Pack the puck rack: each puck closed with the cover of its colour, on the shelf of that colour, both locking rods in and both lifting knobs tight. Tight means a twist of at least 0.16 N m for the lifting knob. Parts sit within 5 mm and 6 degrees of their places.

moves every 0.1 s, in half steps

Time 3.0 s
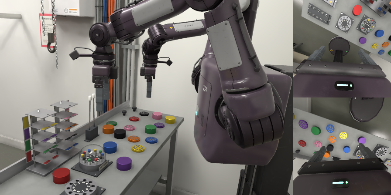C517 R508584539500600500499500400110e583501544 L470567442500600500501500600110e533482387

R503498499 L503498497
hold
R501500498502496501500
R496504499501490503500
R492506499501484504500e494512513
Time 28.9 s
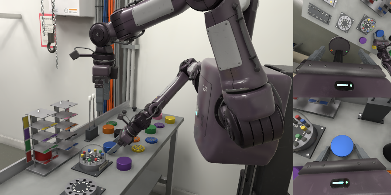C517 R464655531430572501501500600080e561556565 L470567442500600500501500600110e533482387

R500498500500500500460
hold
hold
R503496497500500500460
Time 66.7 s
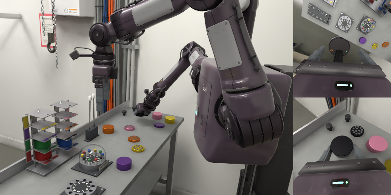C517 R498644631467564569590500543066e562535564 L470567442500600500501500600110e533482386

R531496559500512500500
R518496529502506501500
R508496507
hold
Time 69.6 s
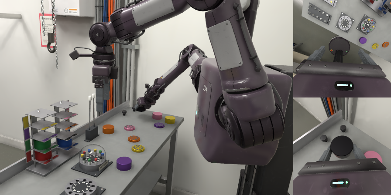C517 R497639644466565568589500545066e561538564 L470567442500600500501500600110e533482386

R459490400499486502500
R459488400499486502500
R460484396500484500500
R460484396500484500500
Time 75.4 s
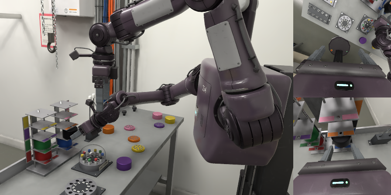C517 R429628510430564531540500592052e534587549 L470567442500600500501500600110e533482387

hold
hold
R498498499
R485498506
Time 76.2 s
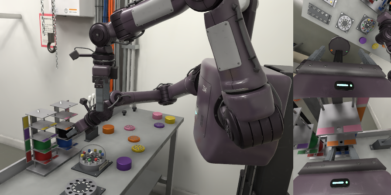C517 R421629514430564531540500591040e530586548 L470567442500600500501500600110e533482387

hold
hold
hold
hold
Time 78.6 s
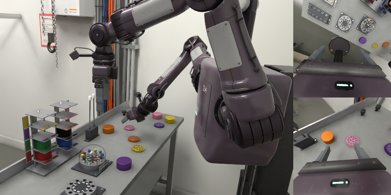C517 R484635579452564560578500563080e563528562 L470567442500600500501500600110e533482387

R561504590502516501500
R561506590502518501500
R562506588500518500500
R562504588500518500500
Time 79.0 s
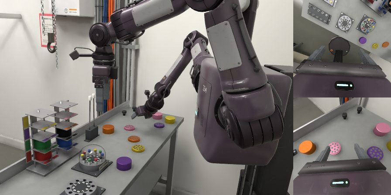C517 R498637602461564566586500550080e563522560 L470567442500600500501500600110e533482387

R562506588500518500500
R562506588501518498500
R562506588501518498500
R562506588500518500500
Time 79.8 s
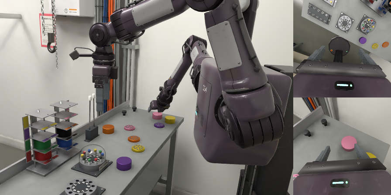C517 R524640641480564574597500526080e563527561 L470567442500600500501500600110e533482387

R543502556500512500500
R524500529
hold
hold
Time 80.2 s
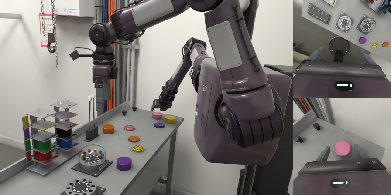C517 R528641647483564575598500522080e563530562 L470567442500600500501500600110e533482386

hold
hold
R503498499
hold
hold
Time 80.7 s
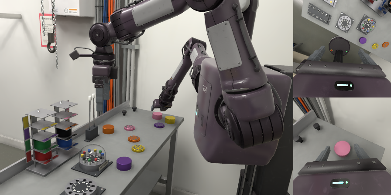C517 R528641647483564575598500522080e563530562 L470567442500600500501500600110e533482387

hold
R499526504500502500500
R499552510
R498564512
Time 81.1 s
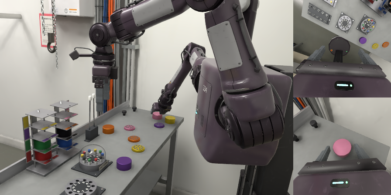C517 R528649649484564575598500521080e562536564 L470567442500600500501500600110e533482387

R498556512
R501532504
hold
R503496499500500500460
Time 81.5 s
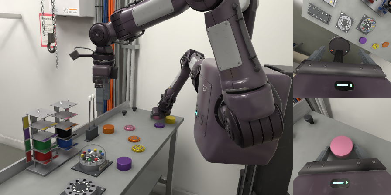C517 R527655650484564575598500521080e562544565 L470567442500600500501500600110e533482386

R501498498500502500460
R501498498500502500460
R501498498500500500500
R503496499500500500460
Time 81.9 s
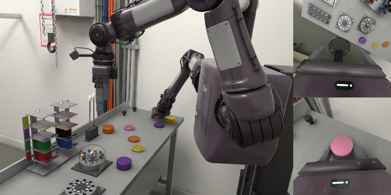C517 R527655650484564575598500521066e562544565 L470567442500600500501500600110e533482387

R503496499500500500490
R501496498500500500490
R501496498500500500490
hold
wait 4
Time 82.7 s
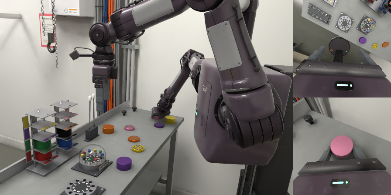C517 R527655650485565575598500521066e562544565 L470567442500600500501500600110e533482386

R501466496502498501500
R497438491502494501500
R476440465500478500500
R454460436500460500500
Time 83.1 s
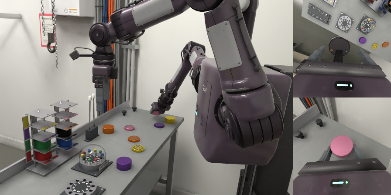C517 R523645645476564573595499532066e562534563 L470567442500600500501500600110e533482386

R441478424500448500500
R436492418499444502500
R436500414499442502500
R438500414500444500500
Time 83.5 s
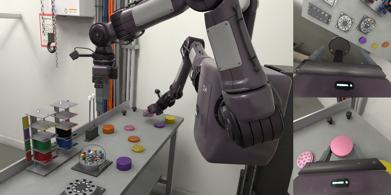C517 R511643629451564559577500564066e560528562 L470567442500600500501500600110e533482387

R446498421500450500500
R455496437499460502500
R476498463499476502500
hold
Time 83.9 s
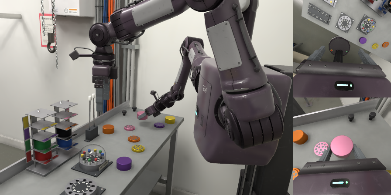C517 R502643616436564543556500583066e559528562 L470567442500600500501500600110e533482387

hold
hold
hold
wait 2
R480500479500498500500
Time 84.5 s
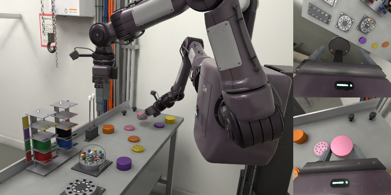C517 R502643616436564542555500583066e559528562 L470567442500600500501500600110e533482387

R457502458
R441502443
R435502436
R442506445
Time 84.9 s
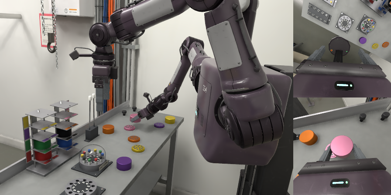C517 R489645605436564542555500584066e559529562 L470567442500600500501500600110e533482387

R457514458
R476526475
R493534489
R501532496
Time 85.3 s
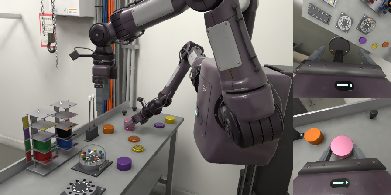C517 R483650600436565542554500584066e560536564 L470567442500600500501500600110e533482387

R503526499500500500500
R503524497499500497500
R506528496
R506530496
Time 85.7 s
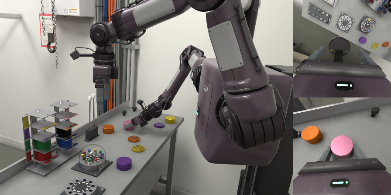C517 R483653600435563543555500584066e560540565 L471567442500600500501500600110e533482387

R505528497496498494500
hold
hold
R505496497
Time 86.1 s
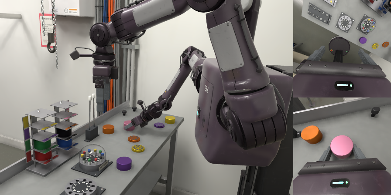C517 R483653600435563543555500584066e560541565 L470567442500600500501500600110e533482387

R504464495497500495500
R497426484500506500500
R492404468501512503500
R482414446501520503500
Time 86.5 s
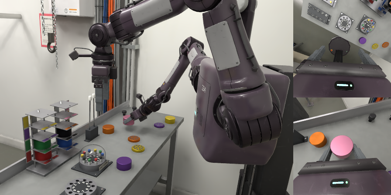C517 R481641597438565544558500581066e560527561 L470567443500600499501501600110e533482387

R473432430500526500500
R464444425500526500500
R457446427500522500500
R453450426500516500500
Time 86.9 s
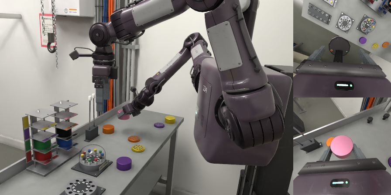C517 R474628581447565555572500569066e563526561 L470567442500600500501500600110e533482387

R452450423502512501500
R451450419
R451450419
R451452419500494500500
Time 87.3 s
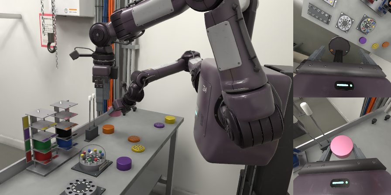C517 R463618564450564558575500566066e559551565 L470567442500600500501500600110e533482387

R455456420500488500500e443626481
R469466435499488502500e452568480
R481474449499490502500e465510493
R490478459500490500500e469470498
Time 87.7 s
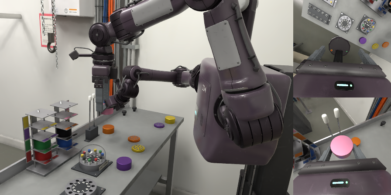C517 R456611550445565553569500572066e550566562 L470567442500600500501500600110e533482387

R493478464500490500500e476460503
R492478466500490500500e479462501
R494476460500488500500e480466498
R499472453499486502500e486462498
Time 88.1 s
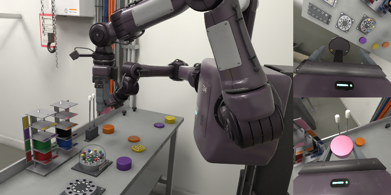C517 R454606543441565548563500578066e545557563 L470567442500600500501500600110e533482387

R502470450499484502500e488460498
R504468451500484500500e486464498 Le496504505
R509464448500484500500e486458498
R511468449500486500500e483450494
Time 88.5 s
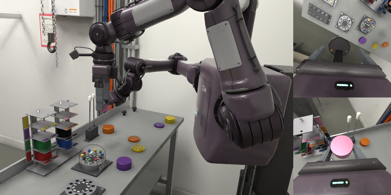C517 R454600532435565541554500584066e542549562 L470567442500600500501500600110e533482387

R512474451502486501500e485456493
R514472452502486501500e488454492
R508472437500486500500e470444482
R500474418500486500500e444430465
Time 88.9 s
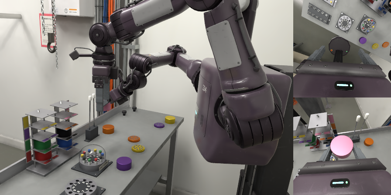C517 R456595521431564534544500590066e538538560 L470567442500600500501500600110e533482387

R473492415500490500500e425424448
R443516431500494500500e419444440
R433528453e431476448
R441530474
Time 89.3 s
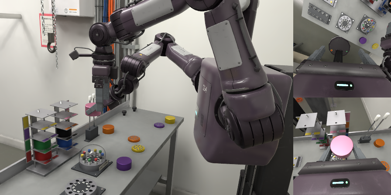C517 R448596507430564531540499592066e522526548 L470567442500600500501500600110e533482387

R464518488
R491504497
hold
hold
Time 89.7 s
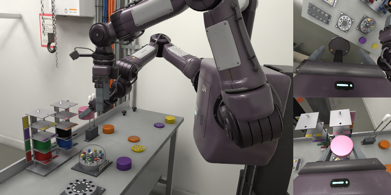C517 R441600505430564530540500592066e519527546 L470567443500600500501500600110e533482387

hold
hold
hold
hold
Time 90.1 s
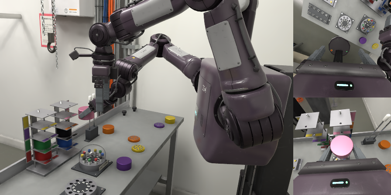C517 R441600505430564530539500592066e519527546 L470567442500600500501500600110e533482387

hold
hold
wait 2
R503498497
hold
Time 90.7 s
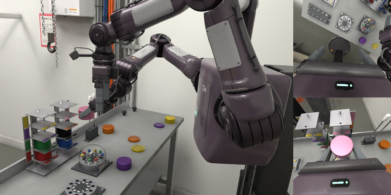C517 R441600505430564530540500592066e519527546 L470567442500600500501500600110e533482387

R503496497
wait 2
R480504508502502501500
R456508517
R446508522
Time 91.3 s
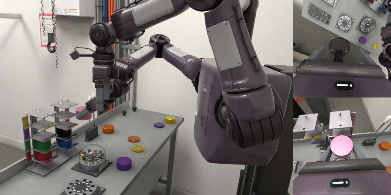C517 R436601507430564531540499591066e517528545 L470567442500600500501500600110e533482387

R448504523499500502500
R451498522
R453496520e492500493
R463500515
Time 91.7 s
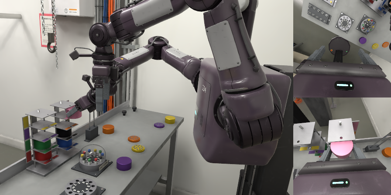C517 R426602511430564531541500591066e516529545 L470567442500600500501500600110e533482387

R473502510500500500510
R488502504500500500500
hold
R503498499
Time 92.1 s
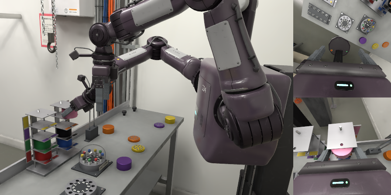C517 R420603514430564531541500591072e516530544 L470567442500600500501500600110e533482387

hold
hold
hold
R520498490500500500484
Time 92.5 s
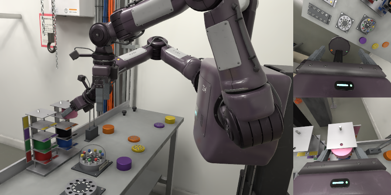C517 R421603514430564531541500591076e516530544 L470567442500600500501500600110e533482387

R538498481
R542496480
R539498483
R525498489
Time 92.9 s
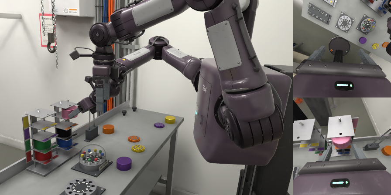C517 R429603510430564531540500591061e517530546 L470567442500600500501500600110e533482387

R508498494
hold
R501500498500500500481
hold
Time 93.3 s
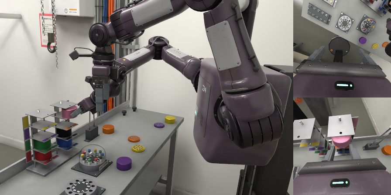C517 R429603510430564531540500591041e517530546 L470567442500600500501500600110e533482387

hold
hold
R501498498
R486498504
R469498511
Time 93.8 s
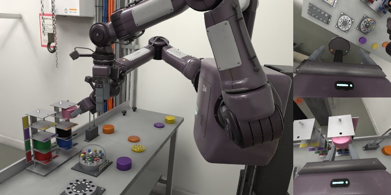C517 R428603510430564531540500591041e517530546 L470567442500600500501500600110e533482387

R461498517
R463498515
R480496508
hold
